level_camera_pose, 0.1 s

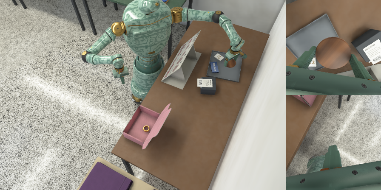R -267 1547 1066, 6 97 -25, -96 -1 -27, 0. L 548 1513 1184, 0 100 0, -85 0 -52, 86. Base. Camera 1715, -6 85 52, 100 7 0
R433887516506597475404499473000 L637878546500600500415500448086 B500500500

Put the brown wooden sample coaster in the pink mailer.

L637878546500600500415500448076 B519475500
